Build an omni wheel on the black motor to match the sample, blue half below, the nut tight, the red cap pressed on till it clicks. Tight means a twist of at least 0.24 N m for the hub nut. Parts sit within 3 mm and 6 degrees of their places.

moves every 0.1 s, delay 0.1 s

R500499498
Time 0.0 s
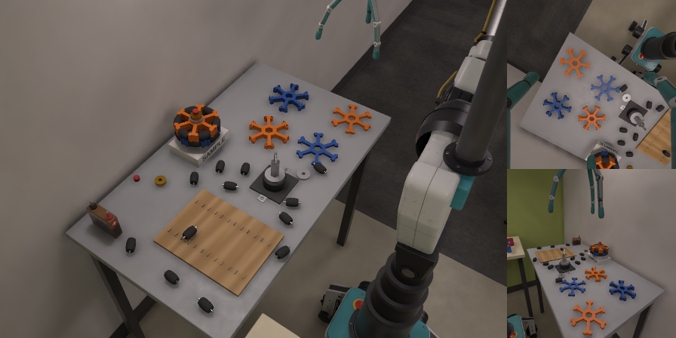C549 R563690533500600500447500416175t500404700i583548700m417548700e651629522

R501499499
R504502501500499500500
R510508505500497500500
R518515509500494500500e517520506
R524524512499491500500e523527507
R528532513498488500500e527535509
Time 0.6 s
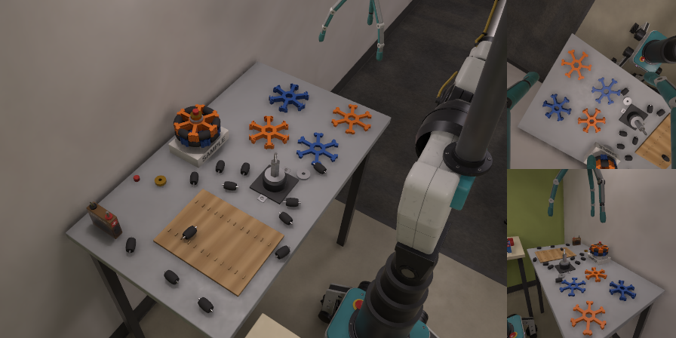C549 R567693535500600499450500413175t500404700i583548700m417548700e653632523

R530541512498484500500e528544512
R528550509497480500500e527552514
R524558505497476500500e524559516
R517563498497471500500e517564518
R508566491497467501500e510567519
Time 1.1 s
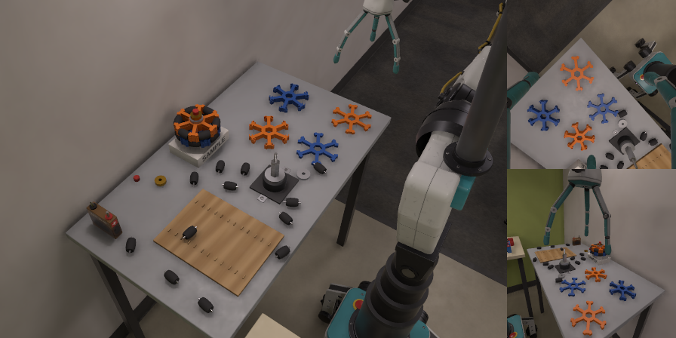C549 R578713539500600495474495403175t500404700i583548700m417548700e664649528

R498565484497463501500e501569521
R489563478498461501500e490567522
R481558473499458502500e482563522
R475552470501458502500
R471543468502458503500
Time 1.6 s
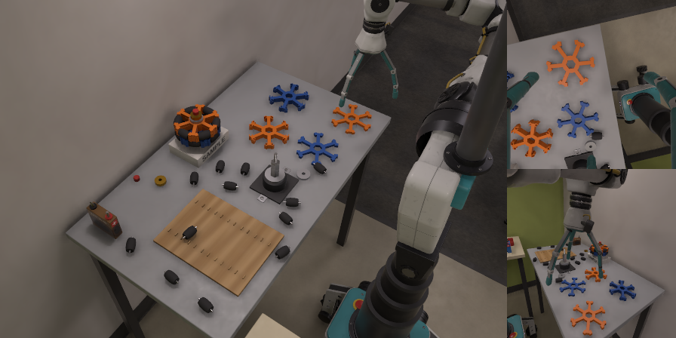C549 R576740532501600492529492405175t500404700i583548700m417548700e664678537

R470536468503460503500e469537515
R471529470504463503500e470527513
R475521473505468502500e473517511
R479515477504474502500e477512508
R484510482503480501500e484508506
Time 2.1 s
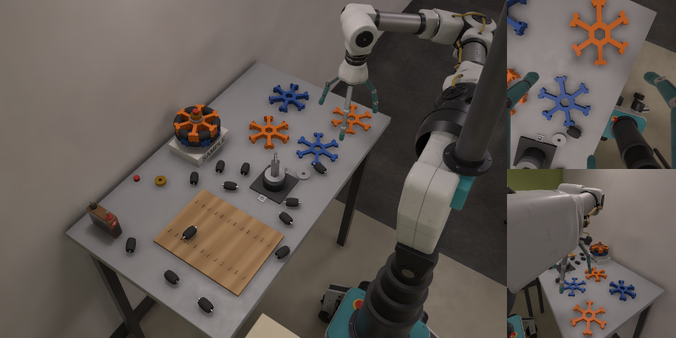C549 R564754521501600498574498433175t500404700i583548700m417548700e649695544

R490506488502487501500
hold
hold
hold
hold
hold
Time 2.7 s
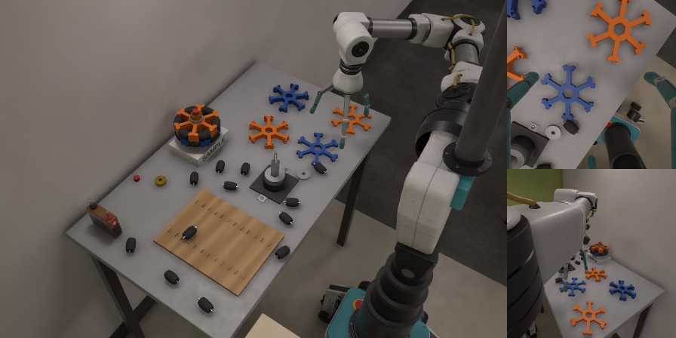C549 R561756518500600500583500445175t500404700i583548700m417548700e643698545

hold
R500498497
hold
hold
R500498498
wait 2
R500484498500497500500t500505500i496498500m504498500
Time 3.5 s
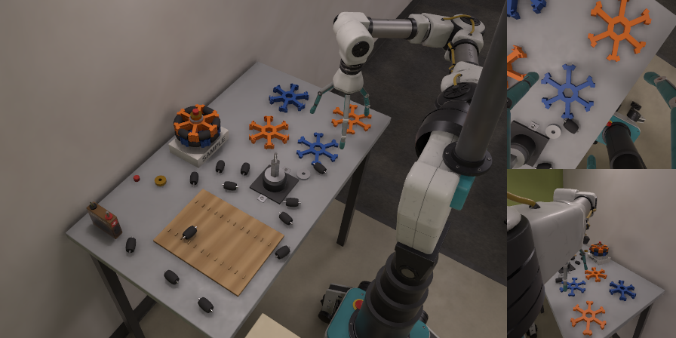C549 R561756517500600500583500445175t500404700i583548700m417548700e643698546

R498471496500493500500t500510500i491495500m509495500
R488461487500489500500t500512500i490494500m510494500
R475464474500486500500t500511500i491494500m509494500e452506510
R462483462500484500500t500511500i490494500m509495500e438504511
R455505455501483500500t500511500i490495500m510495500e435500509
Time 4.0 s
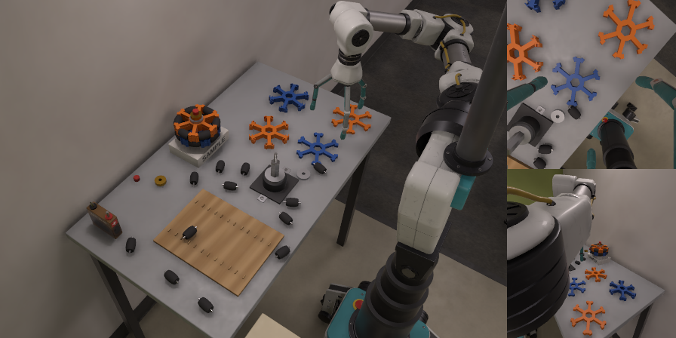C549 R556745513500600499590500456149t500419700i571540700m430540700e635699547

R454524453501482500500t500511500i490495500m510495500e436503504
R455535454501482500500t500511500i490495500m509494500e439512499
R459544458500483500500t500511500i491494500m509494500
R464551463500483500500t500511500i490494500m510494500
R475553474500486501500t500511500i490494500m510495500
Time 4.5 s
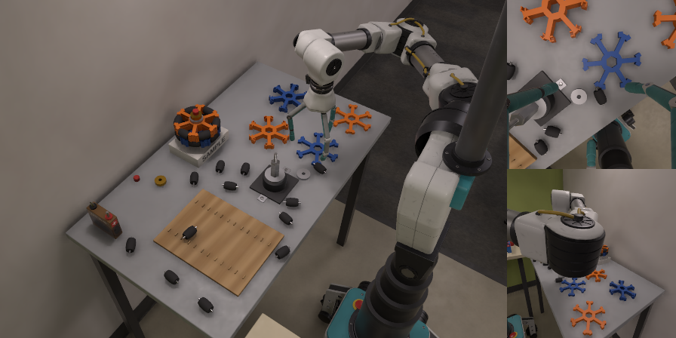C549 R538757495501600501598499479113t500438700i555531700m445531700e606702549

R486550484500488501500t500511500i490494500m510495500
R495534493t500511500i490494500m510494500
Rt500510500i491495500m510494500
R500504498t500509499i489494499m511493499
Rt500501500i499499500m501499500
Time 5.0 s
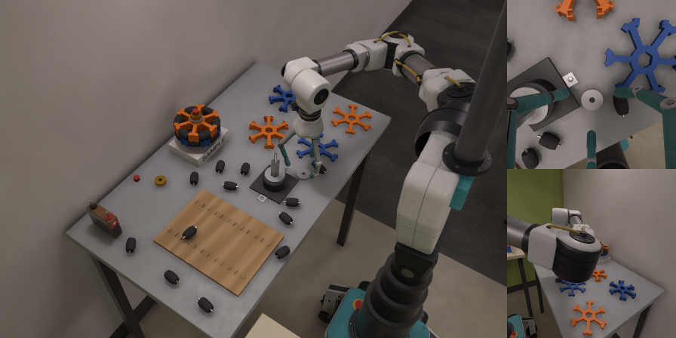C549 R533772490500600501600500492077t500455700i539522700m461523700e599711546

Rt500505499i494496499m506497499
R500499499t500499500i502501500m498501500
R500503499t500505500i496498500m504498500
R500510499t500504501i496498501m504498501
R501517499i496498500m504498500
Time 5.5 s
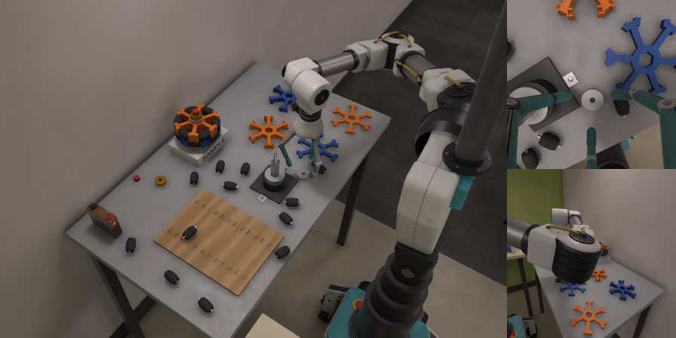C549 R533773489500600500600500492066t500460699i534519699m466520699e599712546

R501522499t500505500i496498500m504498500
R501522499t500506500i495497500m505497500
R500518498t500506500
R500511499t500505500i496498500m504497500
Rt500506500i496498500m504497500
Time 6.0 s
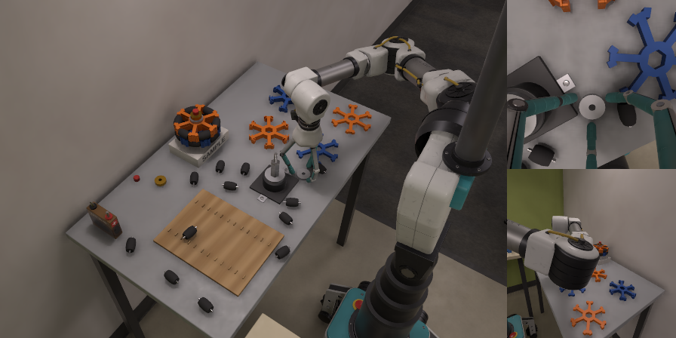C549 R533782489500600500600500492049t500469700i527515700m473516700e601715545

Rt500506500i496498500m504497500
Rt500505500i496497500m504498500
Rt500505500i496497500m504498500
Rt500506500i496497500m504498500
Rt500501500i499500500m501500500
Rt500505498i494496498m506497498
Rt500508497i488493496m511493496
Rt500510497i487492496m513493496
R499499499i487493496
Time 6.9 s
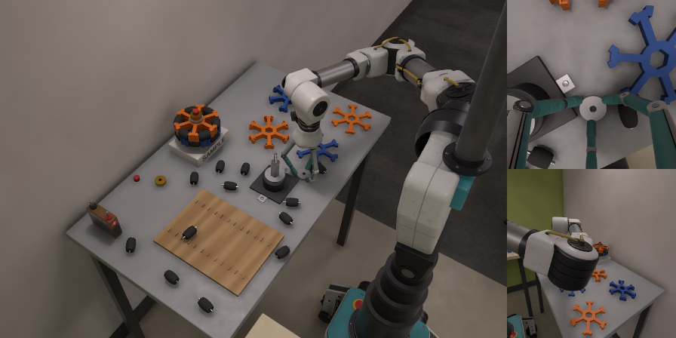C549 R533782489500600500600500492035t500478699i521512699m478512699e601715545

R494490501499499500500
R485480505499496500500
R465477515500490500500
R446481523500482500500
R432489530500477500500
R425495532500474501500
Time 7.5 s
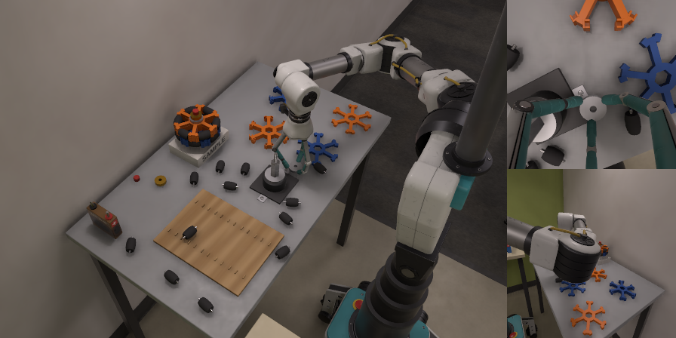C549 R523777494500600500600500502035t500478699i521512699m478513699e595713544

R424500533501473501500
R427505532501474501500
R440513527501479501500
R457520520501486501500
R476517511501492502500
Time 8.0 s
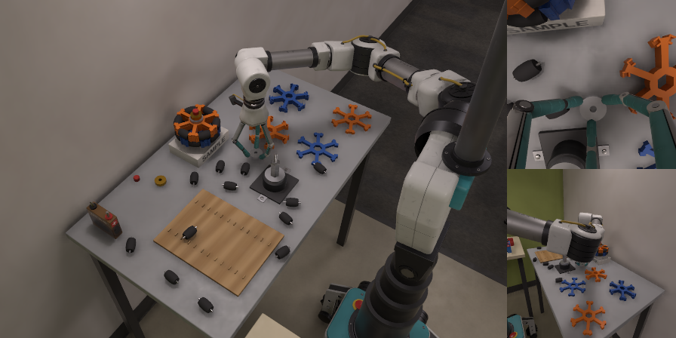C549 R493777507501600499593499537035t500478699i521512699m478513699e576711539

hold
hold
hold
hold
Rt500504499i493497498m506496498
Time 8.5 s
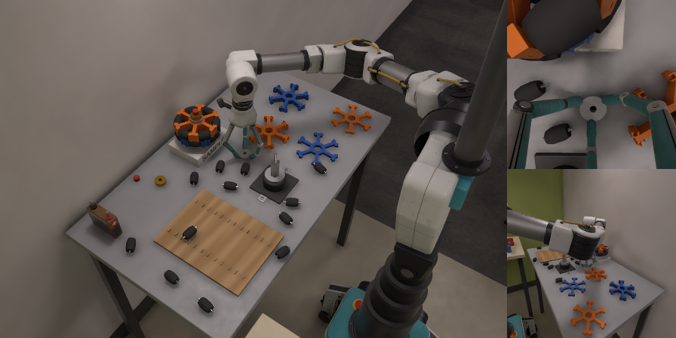C549 R487782510500600500590500544035t500478699i521512699m478513699e572712537

Rt500499500i500500501m500500501
Ri501500500m499501500
Rt500499500i502501500m499501500
Rt500498500i502501499m499501499
Rt500497500i502501500m498501500
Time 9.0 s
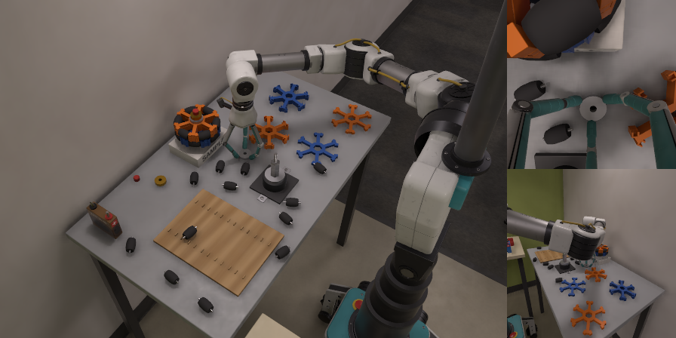C549 R487782510500600500590500543039t500477699i523513700m476514699e572712537

Rt500491500i506503500m494503500
Ri505503500m495502500
hold
hold
R500498499
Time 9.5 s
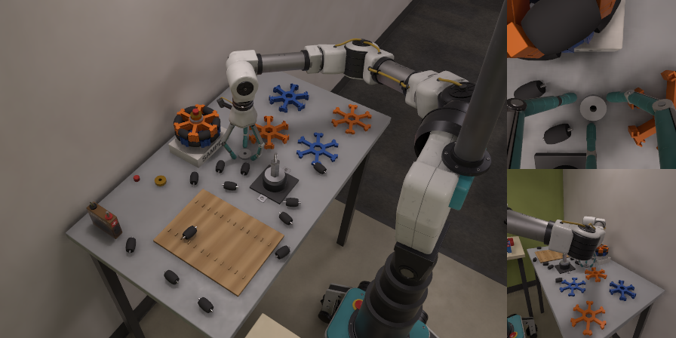C549 R487782510500600500590500543054t500467699i529517699m471516699e572712537

R500497499
R500493499
R500488499
R501483499
R501480499
R501482498
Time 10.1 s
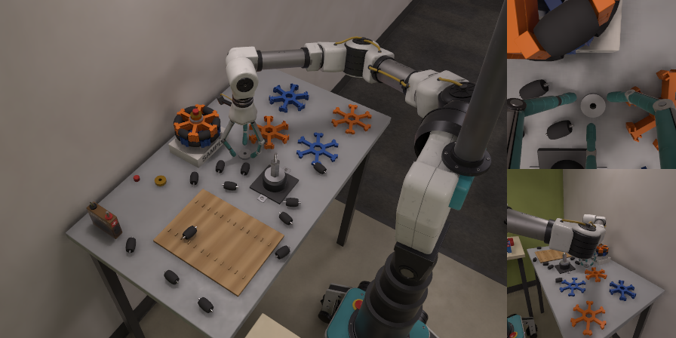C549 R487778510499600500590501543054t500467699i529517699m471516699e572711537

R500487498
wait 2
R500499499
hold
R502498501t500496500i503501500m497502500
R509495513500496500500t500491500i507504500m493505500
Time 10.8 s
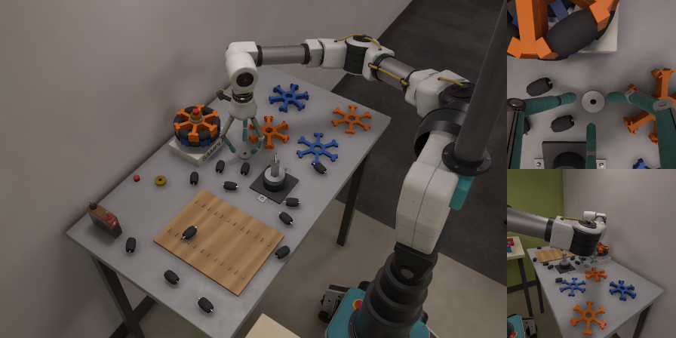C549 R487774510500600500590500543054t500467699i529517699m471516699e572709537

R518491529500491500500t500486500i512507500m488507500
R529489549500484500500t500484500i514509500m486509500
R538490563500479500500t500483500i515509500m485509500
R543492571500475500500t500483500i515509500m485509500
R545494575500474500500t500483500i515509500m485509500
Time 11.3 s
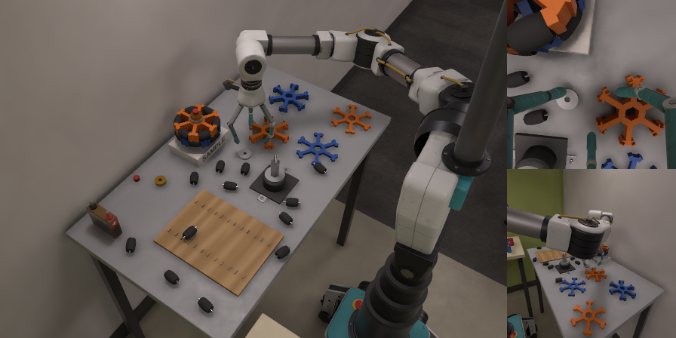C549 R495772524500600500583500556093t500447699i545527699m454527699e582706542

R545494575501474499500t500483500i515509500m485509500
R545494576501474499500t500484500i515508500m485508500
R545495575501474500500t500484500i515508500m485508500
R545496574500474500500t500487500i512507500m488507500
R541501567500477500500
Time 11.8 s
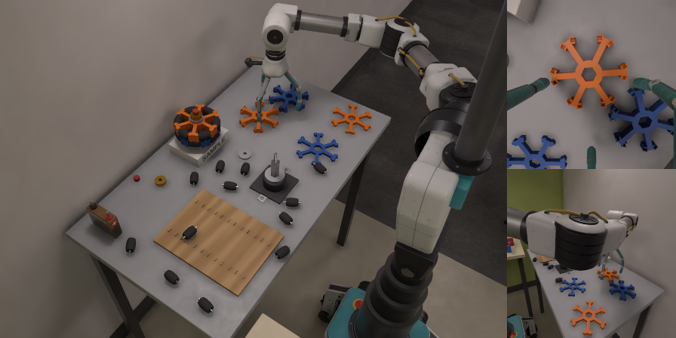C549 R513770556500600500556500583150t500419700i570540700m430540700e602702548

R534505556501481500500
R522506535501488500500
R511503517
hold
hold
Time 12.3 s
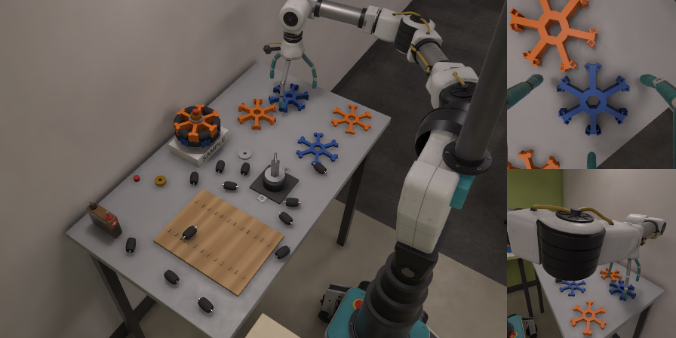C549 R526772577500600499535501594166t500411699i577545700m423545699e611700549

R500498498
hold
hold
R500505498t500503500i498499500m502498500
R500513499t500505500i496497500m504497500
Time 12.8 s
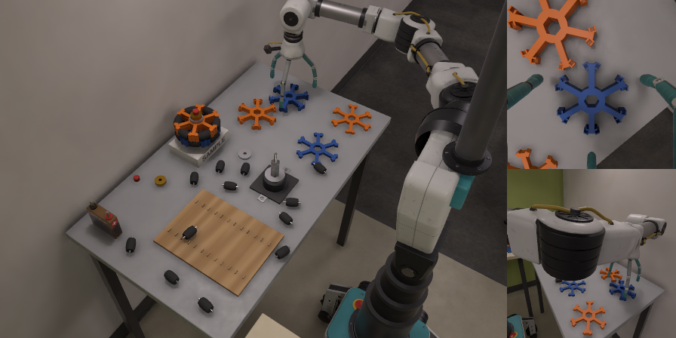C549 R526772577500600500534500594166t500411699i577545700m423545699e611700549

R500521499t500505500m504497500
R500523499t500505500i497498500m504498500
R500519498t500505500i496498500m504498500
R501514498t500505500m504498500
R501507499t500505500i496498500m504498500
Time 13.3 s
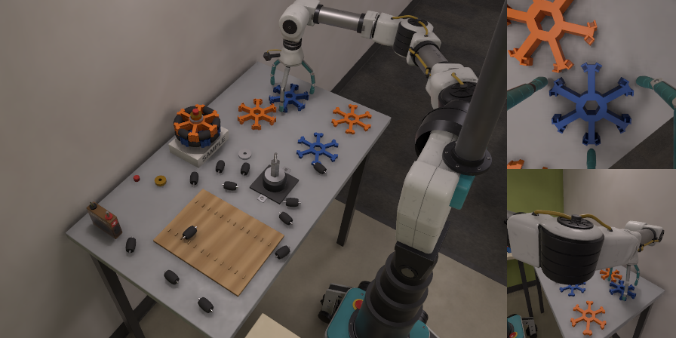C549 R526779577500600500534500594151t500419700i572541700m429541700e611703549

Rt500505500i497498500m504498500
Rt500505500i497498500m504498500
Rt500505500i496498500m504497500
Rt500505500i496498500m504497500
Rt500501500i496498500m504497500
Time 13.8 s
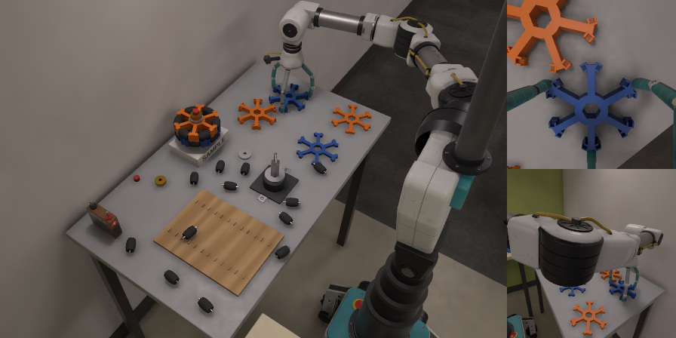C549 R526782577500600500534500594136t500427699i565538700m435537699e611704549

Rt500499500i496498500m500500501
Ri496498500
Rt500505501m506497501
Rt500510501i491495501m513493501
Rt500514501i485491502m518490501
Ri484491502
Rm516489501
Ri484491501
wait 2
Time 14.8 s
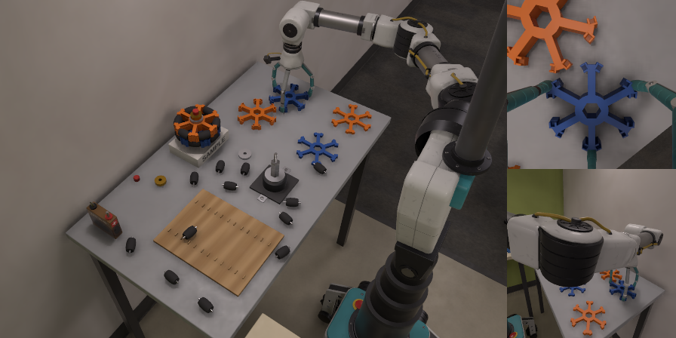C549 R526782577500600500534500594131t500429700i562536700m437537700e611704549

R500486494
R498473487
R495458472500501500500
R493451456500503500500
R491450442500504499500e499485502
R490451435500504499500
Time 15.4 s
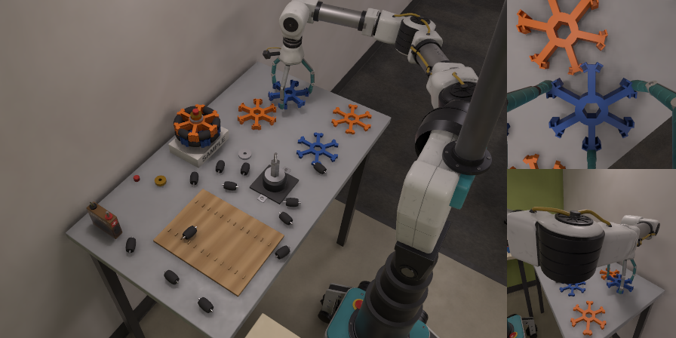C549 R524771570500600500535500594131t500429700i562536700m437537700e612701549

R489452431500504499500
R489453430500504500500
R489453430500505500500i485491501m517491501
R489454430499505500500
R489454429499504500500e472480498
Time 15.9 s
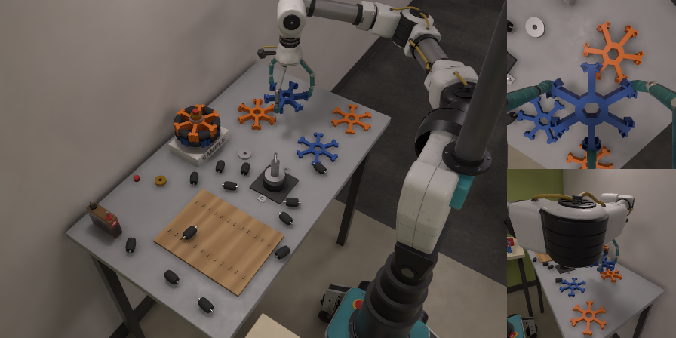C549 R520752543500600501541499591131t500429700i562536700m437537700e607695550

R489454430499504499500e470469497
R489454430499504499500e469458495
R489454430499505499500e466457492
R489454429499504500500e466455489
R490456429500504500500e465457486
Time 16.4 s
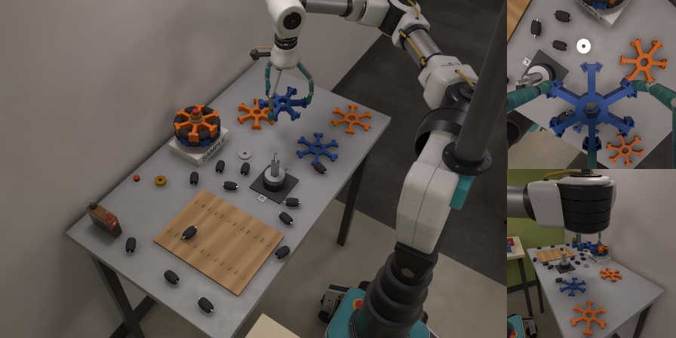C549 R515733514500600500547500588131t500429700i562536700m437537700e594682548

R490465427500504500500e461466483
R489480428500505500500e458478481
R491512440499505500500
R493542457499504500500
R498566477499504500500
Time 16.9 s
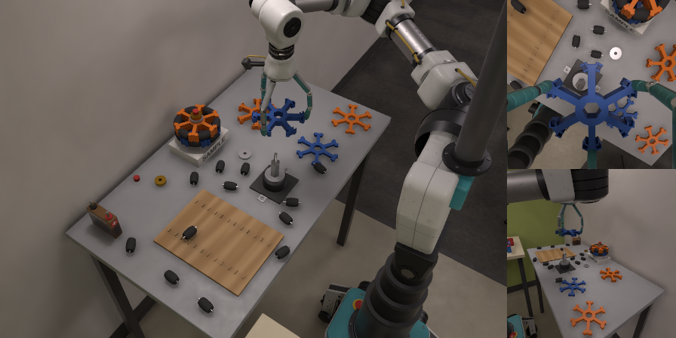C549 R511722485500600501553499585131t500429700i562536700m437537700e576669540

R500574490499504500500
R501568496t501512501i485492501m516490501
R501556498
R500534498
hold
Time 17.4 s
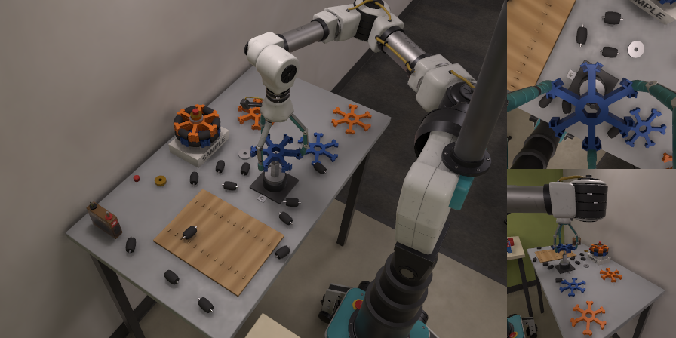C549 R510749480501600500557500582131t500429700i562536700m437537700e573683541

R501503499
hold
R501499499
hold
hold
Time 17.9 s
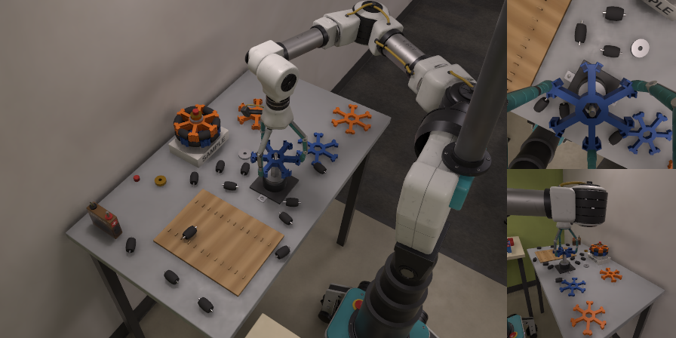C549 R510754480500600500557500582131t500429700i562536700m437537700e574685541

R500499499
R500501499
R500503499
R500505499
R500506499
R501506499
R501506499
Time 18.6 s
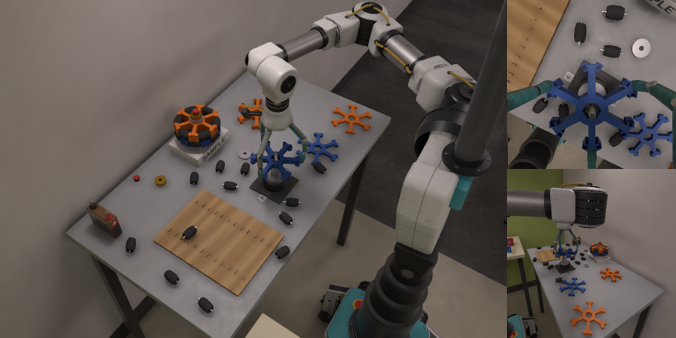C549 R510756480500600500557500582131t500429700i562536700m437537700e574686541

R501506498
R500506498t501512500e502501501
R500506498t501512500
R500506499t501512501
R500506499t501512501
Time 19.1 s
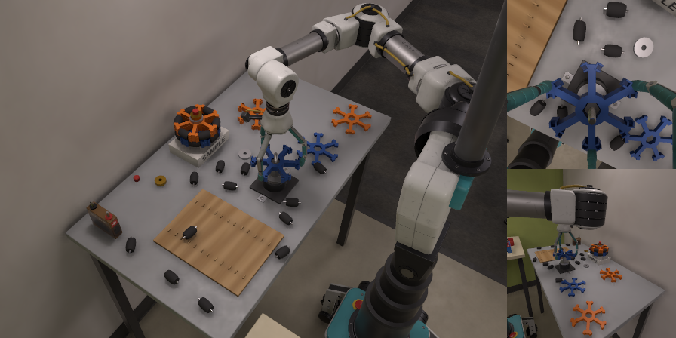C549 R510759480500600500557500582131t500429699i562537700m437537700e574687541

R501506499t501512501
R501506499t501512501
R501506498t501512501
R500506498t501512501
R500506498t501512501
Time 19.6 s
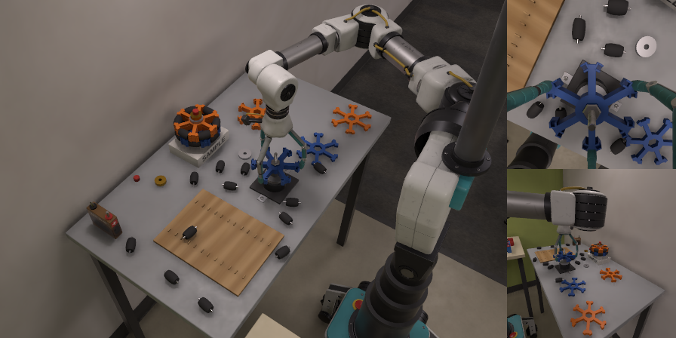C549 R510762480500600500557500582131t500429699i562537700m437537700e574688541

R500506499t501512501
R500506499t501512501
R500506499t501512501m516491501
R500506499t501512501
R501506498t501512501
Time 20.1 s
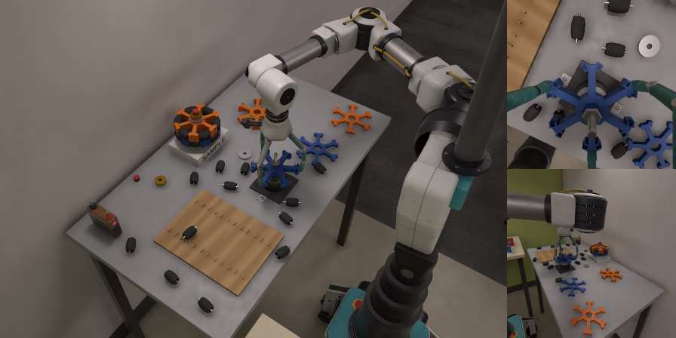C549 R510765480500600500557500582131t500429699i562537700m437537700e574690541

R501506498t501512501
R501506498t501512501
R500506499t501512501
R500505499t501512501i486492501
Rt501512501i485491501
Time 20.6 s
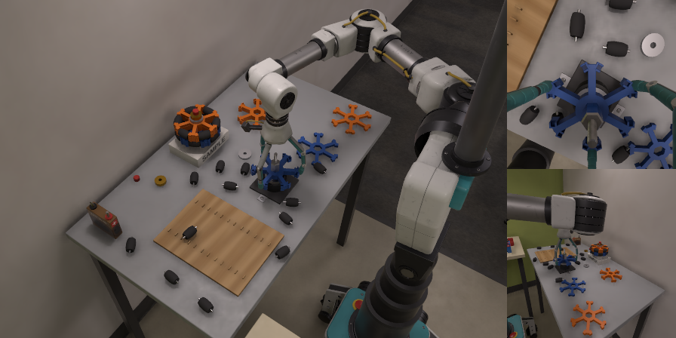C549 R510768480500600500557500582131t500429699i562537700m437537700e574691541

Rt501512501
Rt501512501
Rt501512501
Rt501512501
Rt501509501i489494501m512493501
Rt500503500i496498500m504498500
Rt500499500i501500500m499500500
Rt500499500i501500500m499500500
Rt500498500i501501500m499501500
Rt500498500i502501500m498501500
Rt500493500i505503500m495503500
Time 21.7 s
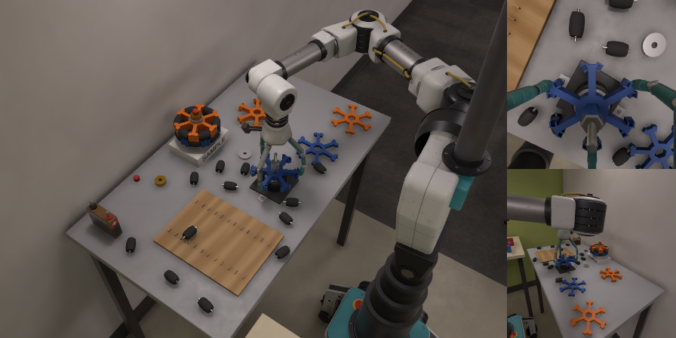C549 R510769480500600500557500582136t500427699i564538700m435539700e574692541

Rt500492500i506503500m494502500
Rt500495500i504501500m497501500
Ri501500500
hold
R500497499
R500495499
R500490499
